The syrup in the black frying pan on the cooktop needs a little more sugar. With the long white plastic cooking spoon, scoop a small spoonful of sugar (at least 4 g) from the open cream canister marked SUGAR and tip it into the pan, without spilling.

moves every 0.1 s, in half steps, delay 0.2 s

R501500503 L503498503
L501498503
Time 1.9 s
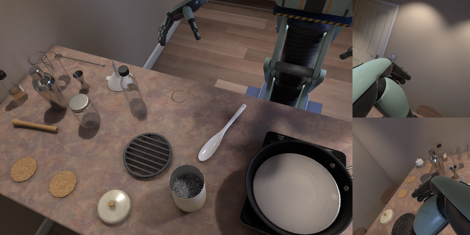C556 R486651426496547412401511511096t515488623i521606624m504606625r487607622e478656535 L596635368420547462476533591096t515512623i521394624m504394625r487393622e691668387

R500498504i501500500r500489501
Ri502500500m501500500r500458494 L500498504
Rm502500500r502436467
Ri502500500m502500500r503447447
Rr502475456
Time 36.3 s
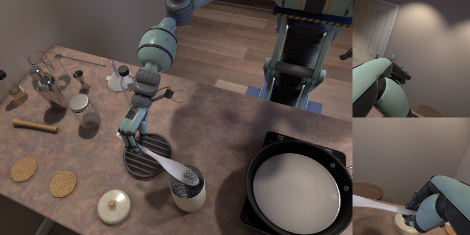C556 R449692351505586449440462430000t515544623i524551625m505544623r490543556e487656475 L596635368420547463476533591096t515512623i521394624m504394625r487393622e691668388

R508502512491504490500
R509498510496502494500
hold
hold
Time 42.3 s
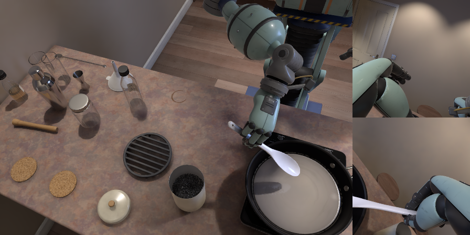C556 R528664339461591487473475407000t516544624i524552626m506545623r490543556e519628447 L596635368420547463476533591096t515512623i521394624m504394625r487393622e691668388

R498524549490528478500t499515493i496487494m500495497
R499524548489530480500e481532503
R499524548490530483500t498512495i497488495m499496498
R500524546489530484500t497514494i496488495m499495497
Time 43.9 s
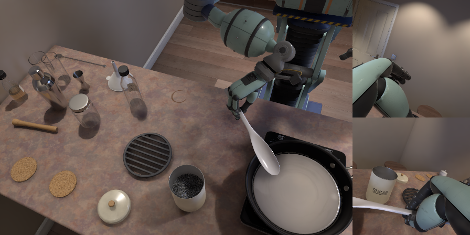C556 R527684373484595474405478479000t515545623i524552626m505543622r490543556e505637455 L596635368420547462476533591096t515512623i521394624m504394625r487393622e691668388

R502516531492536499500t499512495i496489495m500497498e526494481
R502516531492536499500t499514494i495489495m500496497e527496479
R504520532494536499500t499512495i497488495m500497498e527502477
R504526530496536500500t499509497i497489496m500498499e530502476
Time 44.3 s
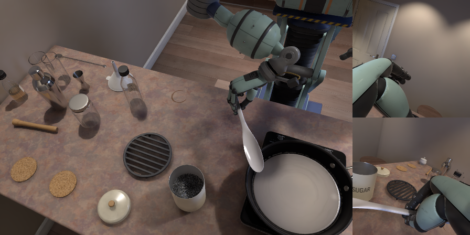C556 R527688380478594473402479506000t515545623i524551625m505543622r490543556e509633453 L596635368420547462476533591096t515512623i521394624m504394625r487393622e691668388

R503534529496536500500t499508497e531508474
R503540529494536499500e532514472
R503546529495536502500e532518472
R503552528495536502500m501499499e537518470
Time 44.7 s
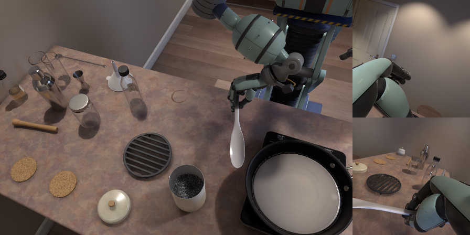C556 R527694386471593476408480533000t515545623i524552626m505543622r490543556e513632449 L596635368420547462476533591096t515512623i521394624m504394625r487393622e691668388

R504554526496538500500e532528472
R502558527497538501500t498511496i497487494m500498499e525548472
R502564527497536501500t497508497i498488495m500498499
R501576522497532501500t497509497
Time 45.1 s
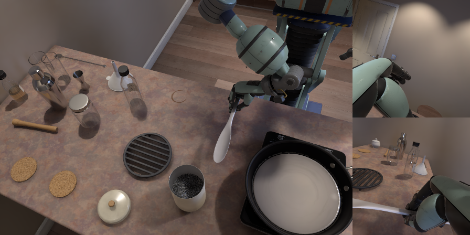C556 R527705391464591481420481557000t516545623i523552626m506544622r490543556e518634445 L596635368420547462476533591096t515512623i521394624m504394625r487393622e691668388

R503582519498526499500
R501562513500516496500t497510496
R501534507500506489500i496490496
R502520505499500487500t496511496m499498499
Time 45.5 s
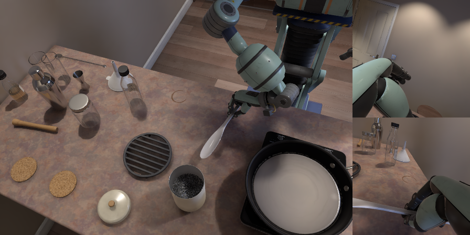C556 R527721396460591489436482575000t517544624i525551625m506543622r490543556e521646441 L596635368420547462476533591096t515512623i521394624m504394625r487393622e691668388

R500518504501500487500t496509496
R501514503503500488500
R501508503502500490500
R501506503501500492500
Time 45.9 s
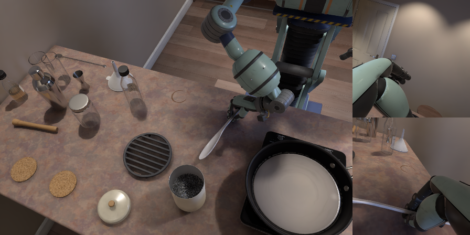C556 R527728396468594490437486577000t516545624i525551626m506543622r490543556e519650442 L596635368420547462476533591096t515512623i521394624m504394625r487393622e691668388

R503506503501502492500t498511496i496489496m500497499
Rt498513495i496488495m500496498
Rt498515494i496487494
Rm499496498
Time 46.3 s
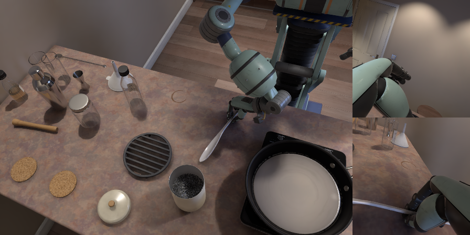C556 R527729396474596492437489577000t516545623i524551626m505543622r490543556e517651443 L596635368420547462476533591096t515512623i521394624m504394625r487393622e691668388

Rt497517493
Rt498512495i496491496m499497498
Rt500503499i498498499m501499500
Rt502498500i500501500m502501500
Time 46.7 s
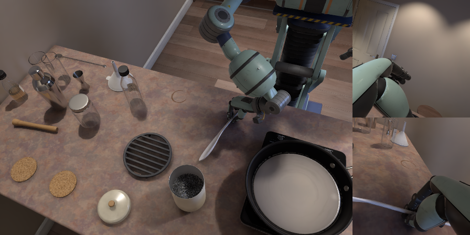C556 R528729396474596492437490577000t515546623i525549625m505542621r490543556e517651443 L596635368420547462476533591096t515512623i521394624m504394625r487393622e691668388

Rm501502501
Rt500498500i500500499
Rt499498501m501503501
Rt499496501i500502500m501505501
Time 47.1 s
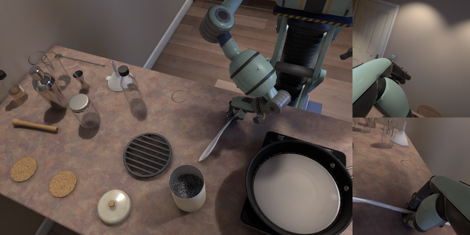C556 R528729396475596492437490577000t518544623i526552626m506542621r490543556e517651443 L596635368420547462476533591096t515512623i521394624m504394625r487393622e691668388

Rt499491501i499505500m502512502r500499503
Rt498485501i500508500m501515503r500498506
Rt497478501i499511500m501517503r500497507
Rt496472501i499512500m501517503r500498506
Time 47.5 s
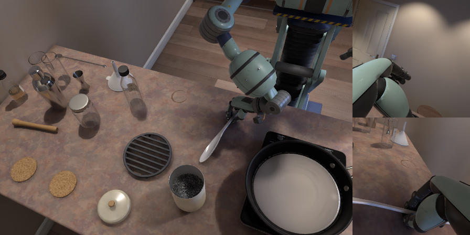C556 R528729396475596492437490577000t518544623i526555626m506546621r490543556e517651443 L596635368420547462476533591096t515512623i521394624m504394625r487393622e691668388

Rt496471500i498510500m500518502r500499504
Rt496473500m499512501r500500503
Rt496478500m498504500
Rt496483501i500501500m499499500
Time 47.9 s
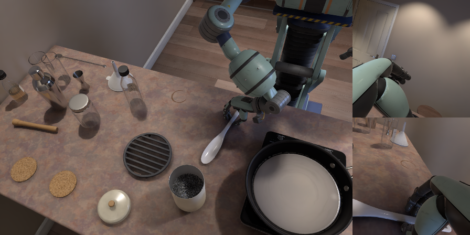C556 R528729397474596492437490577026t516526622i524568625m508567625r490540564e517651443 L596635368420547462476533591096t515512623i521394624m504394625r487393622e691668388

Rt497488501
Rt497491502
Rt497493502
Rt497494502
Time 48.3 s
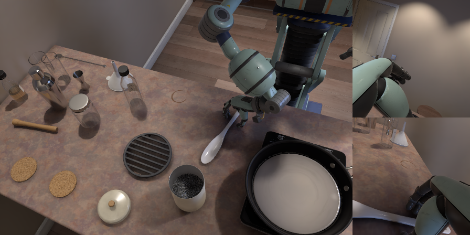C556 R527728397474596491437490577041t515515622i524570625m506571625r490540566e517650443 L596635368420547462476533591096t515512623i521394624m504394625r487393622e691668388

hold
Rt497494501
Rt497494501
Rt497495501
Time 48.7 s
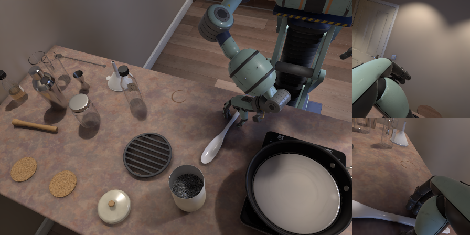C556 R528728396475596491437491577039t515516624i524571625m506571625r490540566e517650443 L596635368420547462476533591096t515512623i521394624m504394625r487393622e691668388

Rt497496501
Rt497496501
Rt497497501
hold
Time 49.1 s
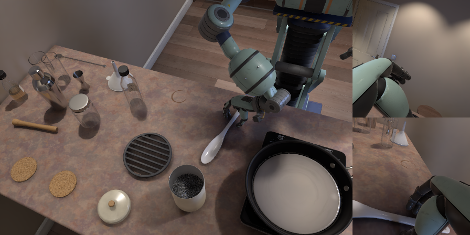C556 R528728396475596491437491577038t515518624i524571625m506571625r490540566e517650443 L596635368420547462476533591096t515512623i521394624m504394625r487393622e691668388

Rt497497500
R500510504t497494500i500504500m500503500
R500496504t496492500i500505500m500505500
R501476507501498503500t496494500i500503500m500503500
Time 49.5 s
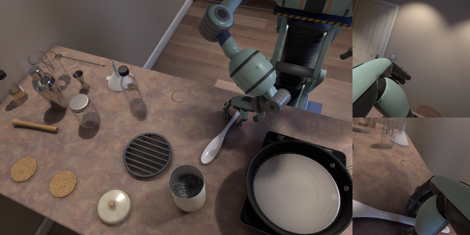C556 R528728396475596491437491577038t515518625i524571625m506571625r490540566e517650443 L596635368420547462476533591096t515512623i521394624m504394625r487393622e691668388

R505446513491498505500t498493499i500504500m500504500e503458503
R509424524480500507500t502500499e497432512
R512424533472500510500t503498500i500506500m500506500e498418519
R510438537467500510500t503501500i500504500m500504500e498430521
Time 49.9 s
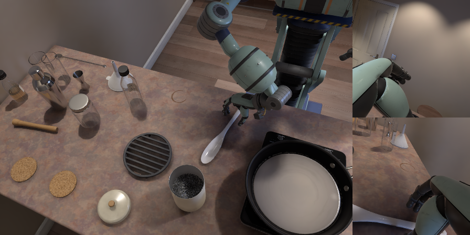C556 R528723397474596489437492577049t512512625i524575625m506575625r490540566e516645444 L595636367420547463476533591096t515512623i521394624m504394625r487393622e691668388

R511444535467500510500t502497500i500506500m500506500
R510444533468502508500t501500500i500502500m500502500
R508442527473502508500t500496500i500505500m500505500
R506442522480500507500t500496500i500505500m500505500
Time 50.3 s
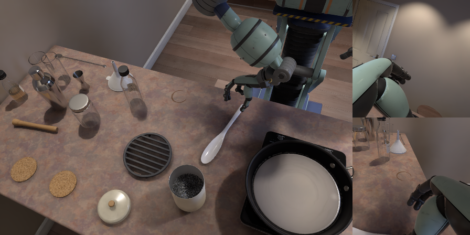C556 R530708403467589467436505577055t515511624i524581625m506581625r490540566e513628451 L596635368420547462476533591096t515512623i521394624m504394625r487393622e691668388

R505462513t500497500
hold
hold
R501500503
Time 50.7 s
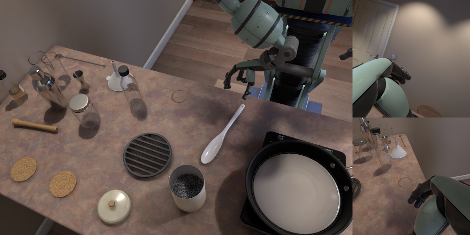C556 R531697407464581454436514576065t515507624i524586625m506587625r490540566e511620456 L596635368420547463476533591096t515512623i521394624m504394625r487393622e691668388

hold
hold
hold
hold
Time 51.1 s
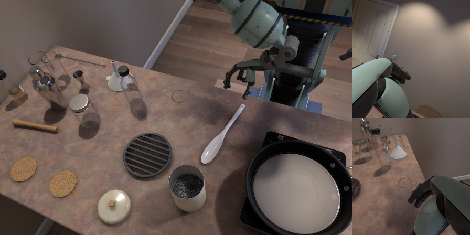C556 R531697407464581455436514576066t515506624i524587625m506587625r490540566e511620456 L596635368420547463476533591096t515512623i521394624m504394625r487393622e691668388

hold
hold
hold
hold
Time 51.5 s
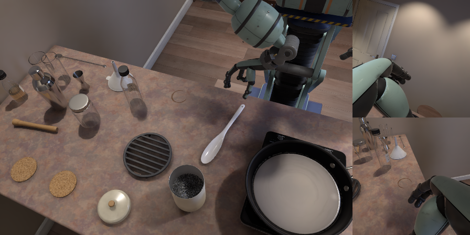C556 R531697407464581454436514576066t515506624i524587625m506587625r490540566e511620456 L596635368420547462476533591096t515512623i521394624m504394625r487393622e691668388

hold
hold
hold
hold
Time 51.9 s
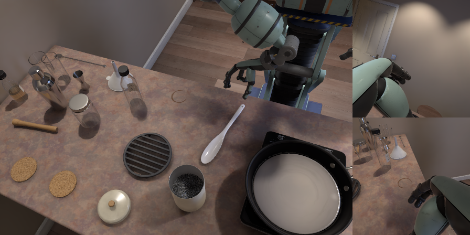C556 R531697407464581455436514576066t515506624i524587625m506587625r490540566e511620456 L596635368420547462476533591096t515512623i521394624m504394625r487393622e691668388

hold
hold
hold
hold
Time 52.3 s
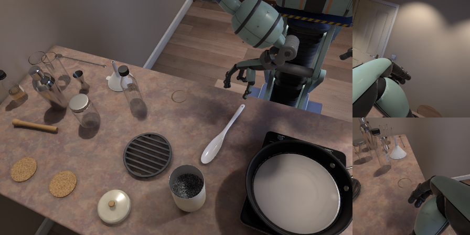C556 R531697407464581455436514576066t515506624i524587625m506587625r490540566e511620456 L596635368420547462476533591096t515512623i521394624m504394625r487393622e691668388

done
